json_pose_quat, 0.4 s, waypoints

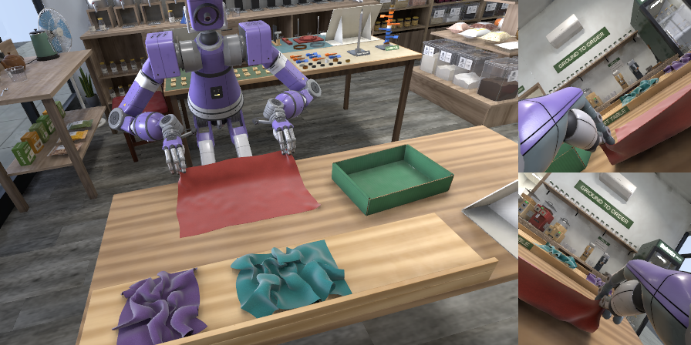R 499 -190 74, 67 0 -74, 74 0 67, 0, tips 19 59 120, 27 62 125, 6 46 123, -11 46 119. L 499 181 72, 67 0 -74, -74 0 -67, 0, tips 8 -51 121, 20 -38 121, 4 -56 127, -12 -47 122. Base. Camera 1433 -85 658, -81 14 -57, 22 97 -7
{"right": {"position": [0.499, -0.190, 0.074], "rotation": [0.256, 0.660, 0.660, 0.252], "gripper": 0.000, "thumb": [0.019, 0.059, 0.120], "index": [0.027, 0.062, 0.125], "middle": [0.006, 0.046, 0.123], "ring": [-0.011, 0.046, 0.119]}, "left": {"position": [0.499, 0.181, 0.072], "rotation": [0.252, -0.660, 0.660, -0.255], "gripper": 0.000, "thumb": [0.008, -0.051, 0.121], "index": [0.020, -0.038, 0.121], "middle": [0.004, -0.056, 0.127], "ring": [-0.012, -0.047, 0.122]}, "base": [0.000, 0.000, 0.000]}

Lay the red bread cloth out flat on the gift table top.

{"right": {"position": [0.491, -0.189, 0.058], "rotation": [0.265, 0.656, 0.655, 0.264], "gripper": 0.001, "thumb": [0.021, 0.086, 0.101], "index": [0.020, 0.039, 0.115], "middle": [0.005, 0.039, 0.119]}, "left": {"position": [0.492, 0.182, 0.058], "rotation": [0.264, -0.655, 0.656, -0.264], "thumb": [0.020, -0.085, 0.099], "index": [0.018, -0.025, 0.113], "middle": [0.005, -0.038, 0.118], "ring": [-0.012, -0.048, 0.122]}}
